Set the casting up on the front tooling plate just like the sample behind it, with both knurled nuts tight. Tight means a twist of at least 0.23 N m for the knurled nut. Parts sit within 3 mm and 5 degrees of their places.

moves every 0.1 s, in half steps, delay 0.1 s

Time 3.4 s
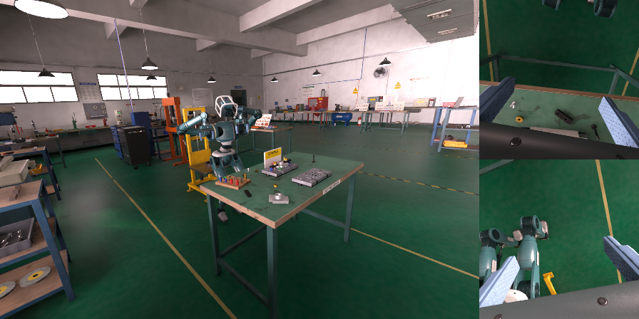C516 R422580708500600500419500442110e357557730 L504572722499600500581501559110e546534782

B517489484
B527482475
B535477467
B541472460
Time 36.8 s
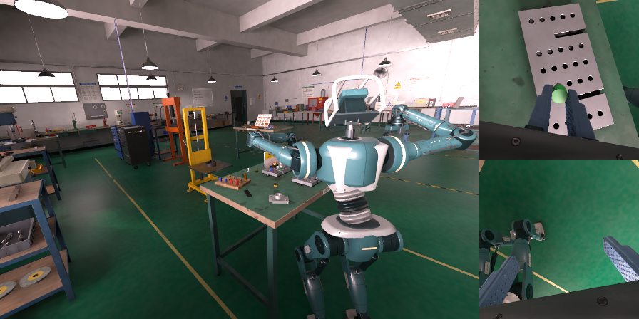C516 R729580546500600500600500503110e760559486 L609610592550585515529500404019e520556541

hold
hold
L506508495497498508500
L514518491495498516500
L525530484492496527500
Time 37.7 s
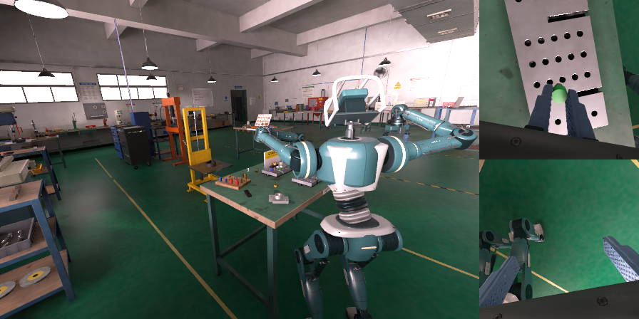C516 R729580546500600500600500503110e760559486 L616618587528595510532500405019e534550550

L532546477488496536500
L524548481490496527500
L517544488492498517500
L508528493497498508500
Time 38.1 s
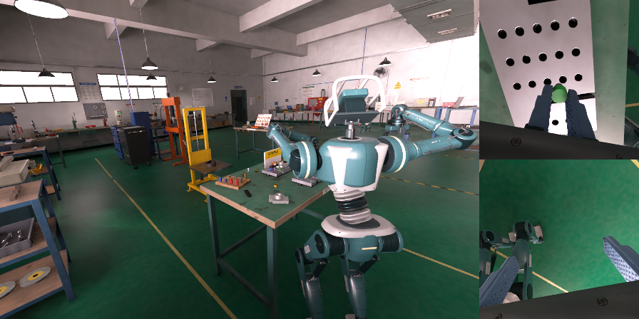C516 R730580546500600500600500503110e760559486 L622627583503600502536500407019e553549557

hold
hold
hold
hold
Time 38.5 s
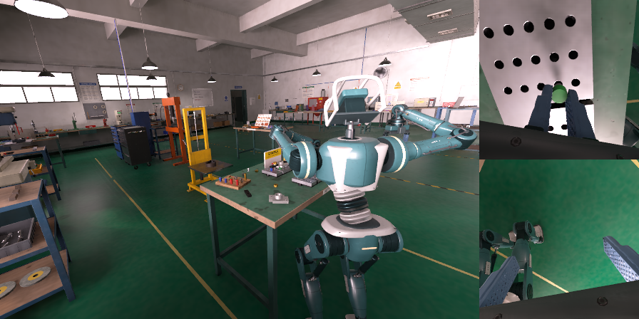C516 R729580546500600500600500503110e760559486 L623631582500600500537500407019e557550558

L500500503
L499502502
L500504500
L500504500
L500506500
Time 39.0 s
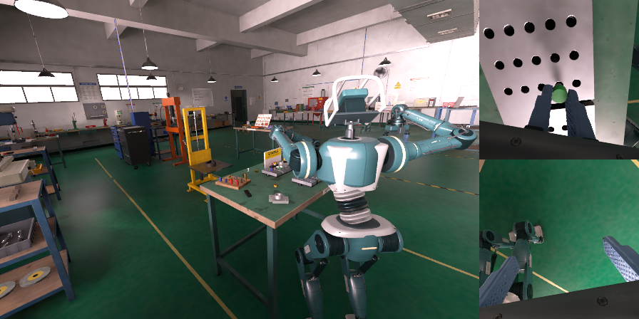C516 R729580546500600500600500503110e760559486 L623631582500600500536500407019e557550558

L498510499
L498512499
L500512500
L500512500e509500502
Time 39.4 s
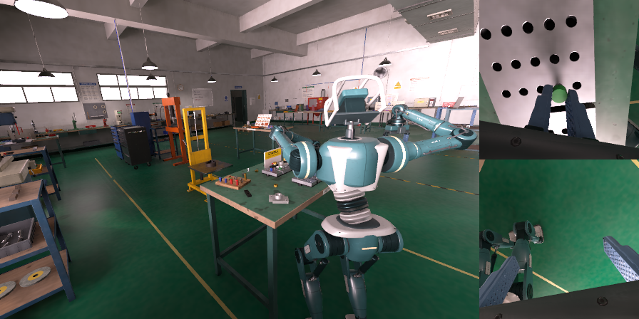C516 R730580546500600500600500503110e760559486 L623633582500600500536500407019e557551558

L500512500
L500510500
L500510500
L498508499
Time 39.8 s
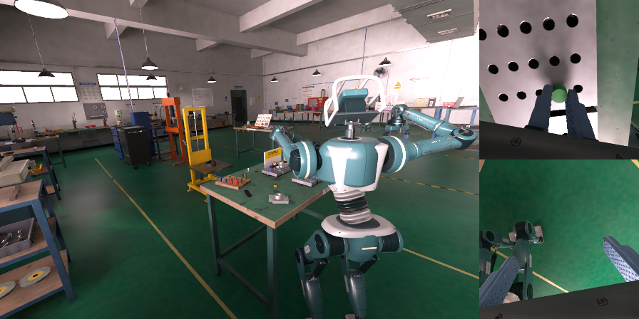C516 R729580546500600500600500503110e760559486 L623635582500600500536500407019e558552558

hold
hold
L500500500
hold
hold
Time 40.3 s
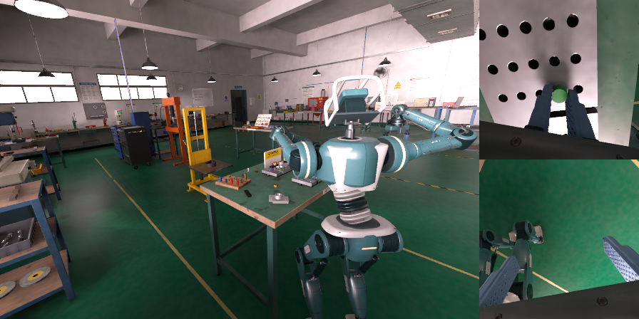C516 R729580546500600500600500503110e760559486 L623636582500600500537500407019e558552558

hold
L500500500500500500514
L500500500500500500511
hold
hold
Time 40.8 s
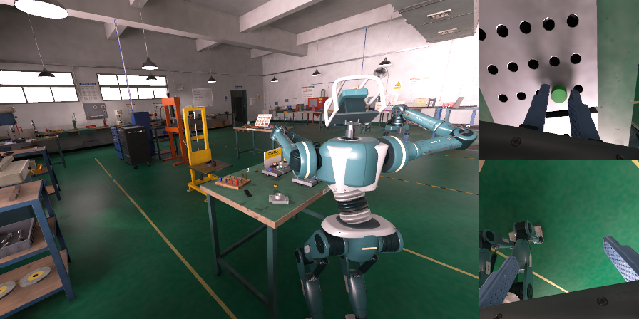C516 R729580546500600500600500503110e760559486 L623636582500600500536500407030e558552559

L497494500
L492478501
L472464504500500500504
L435464506
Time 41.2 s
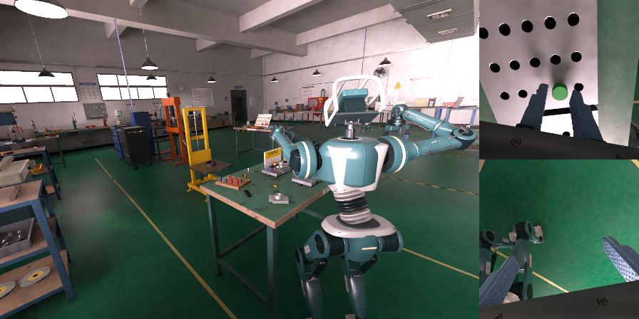C516 R729580546500600500600500503110e760559486 L622634582500600500537500407030e557551558

L404474508
L388486509
L388492509
L390494510e420498457
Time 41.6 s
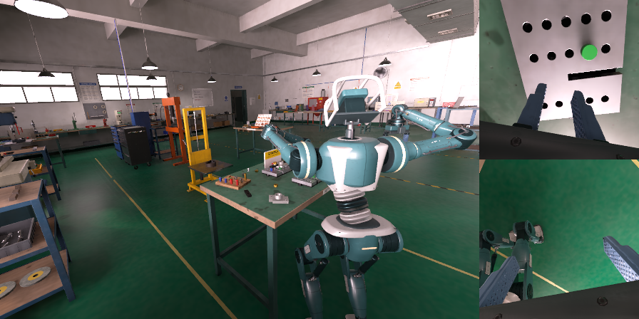C516 R729580546500600500600500503110e760559486 L605628584500600501536500407034e541548552

L389494512e425500454
L387494510e427504450
L387496508
L387496508
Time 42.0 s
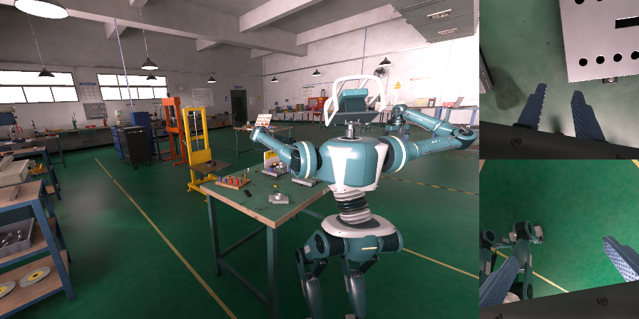C516 R729580546500600500600500503110e760559486 L581627586500600500536500407034e524549543

L388496509499502502500
L387496510
L386494509e456514449
L384494511502500501500e460518450
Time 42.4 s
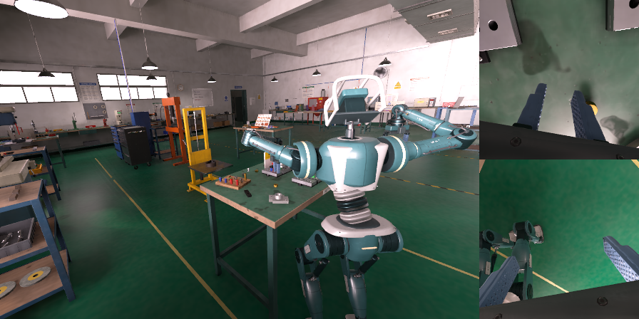C516 R729580546500600500600500503110e760559486 L557626588500600500535500406034e511553532

L387494510e464528455
L387496508
L385494506
L388492509
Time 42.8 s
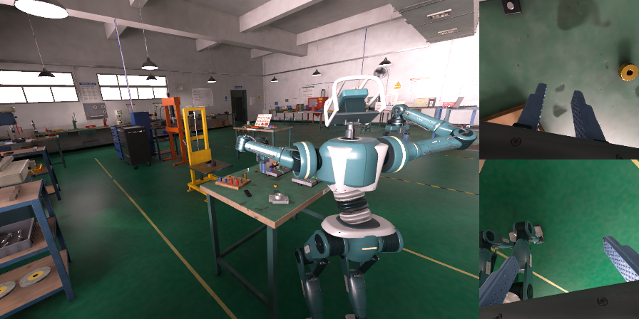C516 R729580546500600500600500503110e760559486 L533625590500600501535501406034e503558522

L389492512
L386494512
L387498510
L388504509e502504507
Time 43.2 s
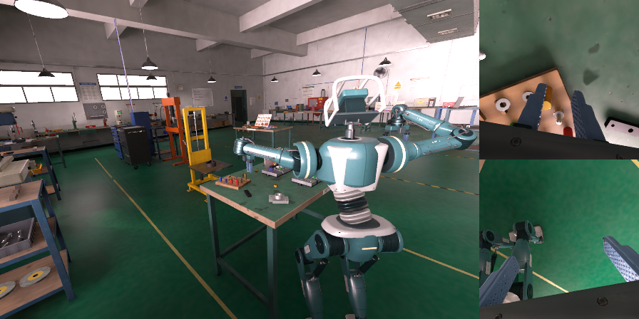C516 R729580546500600500600500503110e760559486 L509623592500600501535500406034e501561518

L390510507e507502518
L391522508
L403532510
L427538508
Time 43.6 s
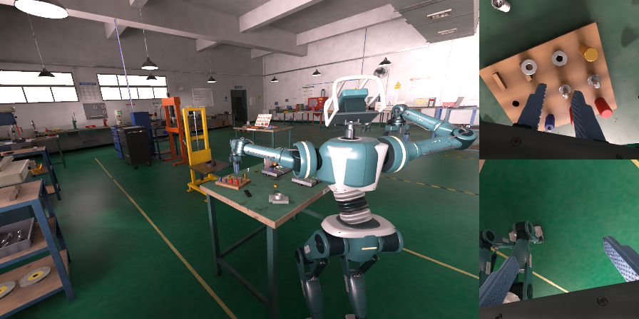C516 R729580546500600500600500503110e760559486 L486625594500600500535500407034e502562521

L458532506
L482518504
hold
hold
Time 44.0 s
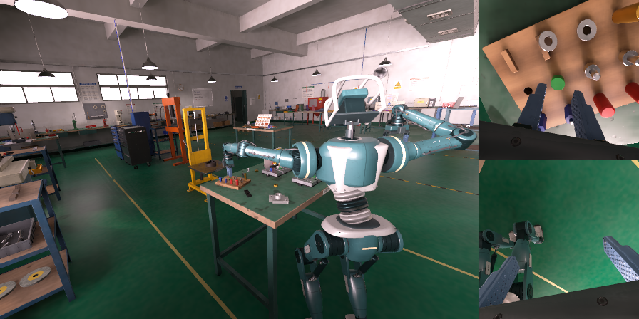C516 R729580546500600500600500503110e760559486 L475632595500600500535500406034e505567526

L503516502500502500500
L505530506
L505534506
L504528505
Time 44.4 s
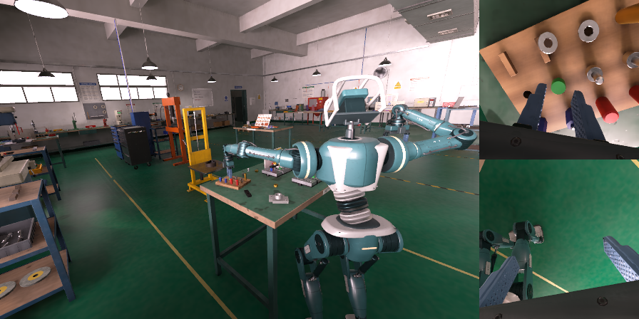C516 R729580546500600500600500503110e760559486 L475635595500600500535501406034e505568527

L502516501
hold
hold
L500500500500500500466
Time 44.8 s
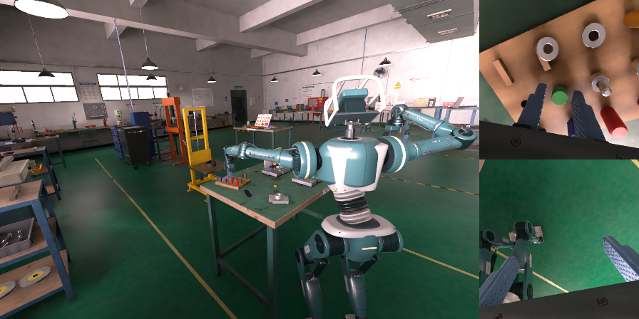C516 R729580546500600500600500503110e760559486 L476638596500600501535501406034e505570528

hold
L500500500
hold
hold
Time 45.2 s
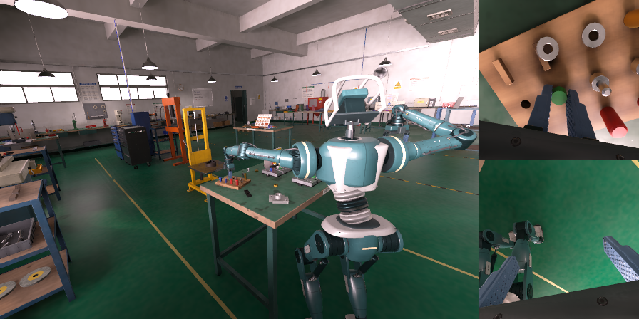C516 R729580546500600500600500503110e760559486 L476638596500600501535501406019e505570528

hold
L500478500
L507454500
L538438503
